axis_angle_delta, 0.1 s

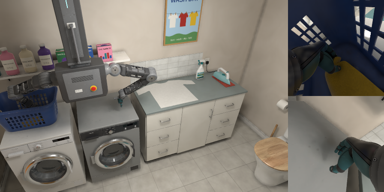R 269 -314 947, 1 -1 -100, 100 1 1, 54, tips 15 12 124, 21 81 125, 4 82 125, -13 82 122. L 394 455 897, 0 2 -100, 8 100 2, 23, tips 15 -28 124, 21 -66 125, 4 -66 125, -13 -65 121. Base. Camera -1373 -22 2166, 78 -26 -56, -33 -95 -1

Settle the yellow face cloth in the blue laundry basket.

right position: 0.0 0.0 0.0; gripper: 5.5; thumb: 0.0 0.1 0.0; index: 0.0 0.0 0.0; middle: 0.0 -0.1 0.0; ring: 0.0 0.0 0.0
left position: -0.1 -0.3 0.4; rotation: 0.61 0.16 0.77 0.1; gripper: 3.0; thumb: 0.0 0.4 0.0; index: 0.0 -0.4 0.0; middle: 0.0 -0.4 0.0; ring: 0.0 -0.6 0.0
base: 0.0 0.0 0.0
